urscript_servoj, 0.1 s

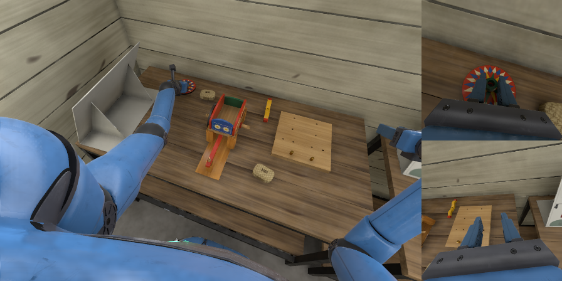R joints 25 25 125 28 -99 163, 602 -344 256, 81 14 -57, 17 -98 0, 42. L joints 21 46 37 27 -26 149, 828 461 29, 86 12 -50, 14 -99 0, 27. Torso joints 576. Base. Head 21 55. Camera 97 26 691, 53 21 -82, 36 -93 0
servoj([0.4371, 0.4372, 2.1830, 0.4970, -1.7326, 2.8481]) # right
rq_move(142) # right
servoj([0.3739, 0.8086, 0.6401, 0.4708, -0.4579, 2.5957]) # left
rq_move(183) # left
set_torso([0.576])
set_base([0.000, 0.000, 0.0000])
set_head([0.3674, 0.9612])

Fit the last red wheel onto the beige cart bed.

servoj([0.3750, 0.8057, 0.6437, 0.4760, -0.4601, 2.5938]) # left
rq_move(255) # left
set_base([0.000, 0.000, -0.0007])
